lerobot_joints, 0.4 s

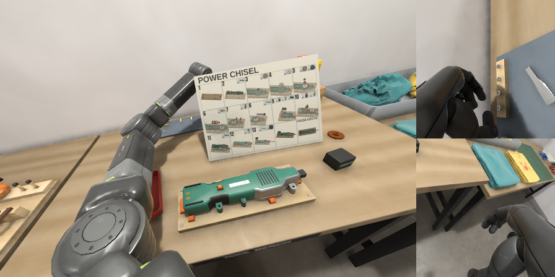R joints 115 70 -63 133 -91 99 -120, 392 -254 151, 0 0 -100, 100 2 0, 68, tips 15 5 124, 24 88 125, 6 88 125, -10 40 66, -21 39 59. L joints 90 67 -56 71 62 -72 -8, 604 578 63, 1 34 -94, -100 4 0, 9, tips 18 -30 106, 18 -64 107, 6 -43 74, -10 -40 66, -22 -39 60. Torso joints 163. Base. Head 49 31. Camera 151 68 393, 45 64 -62, 74 -66 -15
{"right_j1.pos": 115.1, "right_j2.pos": 70.0, "right_j3.pos": -62.6, "right_j4.pos": 133.3, "right_j5.pos": -91.3, "right_j6.pos": 98.7, "right_j7.pos": -119.6, "right_grip.pos": 71, "right_thumb_x.pos": 14.9, "right_thumb_y.pos": 4.7, "right_thumb_z.pos": 124.0, "right_index_x.pos": 24.0, "right_index_y.pos": 88.4, "right_index_z.pos": 125.2, "right_middle_x.pos": 6.2, "right_middle_y.pos": 87.9, "right_middle_z.pos": 125.1, "right_ring_x.pos": -9.8, "right_ring_y.pos": 40.3, "right_ring_z.pos": 65.9, "right_little_x.pos": -21.4, "right_little_y.pos": 39.3, "right_little_z.pos": 59.5, "left_j1.pos": 89.5, "left_j2.pos": 66.5, "left_j3.pos": -56.4, "left_j4.pos": 71.5, "left_j5.pos": 61.6, "left_j6.pos": -71.9, "left_j7.pos": -8.0, "left_grip.pos": 9, "left_thumb_x.pos": 17.8, "left_thumb_y.pos": -29.9, "left_thumb_z.pos": 106.0, "left_index_x.pos": 17.9, "left_index_y.pos": -63.8, "left_index_z.pos": 107.3, "left_middle_x.pos": 5.7, "left_middle_y.pos": -43.4, "left_middle_z.pos": 74.4, "left_ring_x.pos": -9.8, "left_ring_y.pos": -40.4, "left_ring_z.pos": 65.7, "left_little_x.pos": -21.7, "left_little_y.pos": -39.3, "left_little_z.pos": 59.7, "t1.pos": 163.1, "forward.pos": 0.0, "left.pos": 0.0, "turn_left.pos": 0.0, "pan.pos": 48.6, "tilt.pos": 31.5}

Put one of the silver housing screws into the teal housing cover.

{"right_j1.pos": 115.1, "right_j2.pos": 70.0, "right_j3.pos": -62.6, "right_j4.pos": 133.3, "right_j5.pos": -91.3, "right_j6.pos": 98.7, "right_j7.pos": -119.6, "right_grip.pos": 71, "right_thumb_x.pos": 15.2, "right_thumb_y.pos": 4.2, "right_thumb_z.pos": 124.1, "right_index_x.pos": 23.6, "right_index_y.pos": 88.2, "right_index_z.pos": 125.2, "right_middle_x.pos": 6.2, "right_middle_y.pos": 88.4, "right_middle_z.pos": 125.1, "right_ring_x.pos": -9.8, "right_ring_y.pos": 40.4, "right_ring_z.pos": 65.8, "right_little_x.pos": -21.3, "right_little_y.pos": 39.4, "right_little_z.pos": 59.0, "left_j1.pos": 87.4, "left_j2.pos": 66.1, "left_j3.pos": -56.4, "left_j4.pos": 68.5, "left_j5.pos": 62.0, "left_j6.pos": -68.6, "left_j7.pos": -9.8, "left_grip.pos": 9, "left_thumb_x.pos": 17.3, "left_thumb_y.pos": -29.8, "left_thumb_z.pos": 106.7, "left_index_x.pos": 17.8, "left_index_y.pos": -64.0, "left_index_z.pos": 107.4, "left_middle_x.pos": 5.5, "left_middle_y.pos": -43.5, "left_middle_z.pos": 74.5, "left_ring_x.pos": -9.8, "left_ring_y.pos": -40.4, "left_ring_z.pos": 65.5, "left_little_x.pos": -21.3, "left_little_y.pos": -39.5, "left_little_z.pos": 59.8, "t1.pos": 163.1, "forward.pos": 0.0, "left.pos": 0.0, "turn_left.pos": 0.0, "pan.pos": 48.6, "tilt.pos": 31.5}
